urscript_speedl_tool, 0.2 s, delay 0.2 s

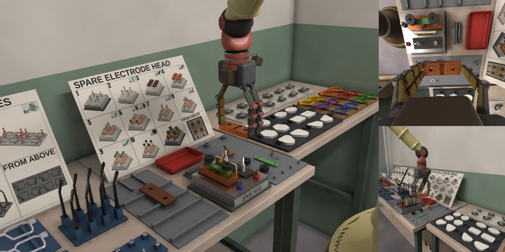R 113 391 936, 1 100 -2, -67 2 74, 103. Base. Camera 1342, -2 38 92, 100 5 0

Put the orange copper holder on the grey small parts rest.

speedl(in_tool([-0.171, 0.121, 0.109, 0.00, 0.00, 0.00]), a=5)
rq_move(78)
set_base([0.000, 0.000, 0.00])
